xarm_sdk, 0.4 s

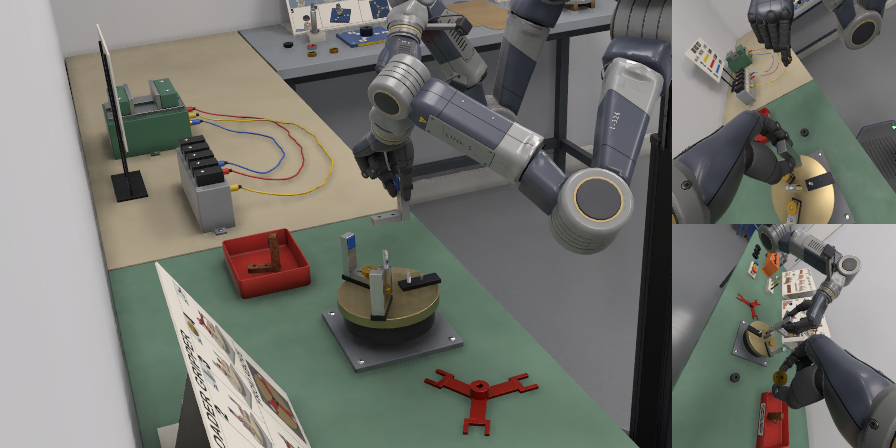R 398 -90 1123, 28 9 -96, 15 98 14, 10, tips 15 29 124, 15 63 126, 7 45 62, -10 43 56, -22 42 51. L 436 113 1081, -15 -2 -99, -27 96 2, 13, tips 16 -32 124, 23 -61 125, 6 -59 126, -11 -43 56, -22 -42 51. Base. Camera 665 1408 1673, -8 -89 -44, -99 13 -8
right.set_servo_cartesian([398.3, -90.2, 1123.1, 171.8, 15.0, 169.2])
right.set_gripper_position(87)
right.move_thumb(14.9, 29.3, 124.3)
right.move_index(15.1, 63.4, 125.5)
right.move_middle(6.8, 44.8, 62.3)
right.move_ring(-10.0, 43.2, 55.7)
right.move_little(-21.9, 41.8, 50.7)
left.set_servo_cartesian([436.1, 112.6, 1081.3, 178.7, -8.7, -164.0])
left.set_gripper_position(115)
left.move_thumb(15.5, -32.1, 123.8)
left.move_index(23.4, -60.8, 125.2)
left.move_middle(6.5, -59.5, 125.5)
left.move_ring(-10.5, -43.0, 56.1)
left.move_little(-22.2, -41.6, 50.6)
base.move(0.0, 0.0, 0.0)

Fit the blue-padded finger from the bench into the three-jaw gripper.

right.set_servo_cartesian([398.0, -90.6, 1123.3, 171.7, 15.1, 169.2])
right.set_gripper_position(0)
right.move_thumb(15.0, 39.1, 121.6)
right.move_index(17.0, 54.2, 122.8)
right.move_middle(6.8, 44.8, 62.2)
right.move_ring(-9.9, 42.6, 55.9)
right.move_little(-21.2, 41.0, 51.5)
left.set_servo_cartesian([435.8, 112.0, 1082.2, 178.6, -8.6, -164.0])
left.set_gripper_position(1)
left.move_thumb(18.4, -52.5, 116.1)
left.move_index(22.3, -50.0, 121.4)
left.move_middle(5.9, -50.1, 121.2)
left.move_ring(-10.7, -43.2, 56.1)
left.move_little(-21.9, -41.6, 50.5)
base.move(-12.0, 4.4, 4.6)
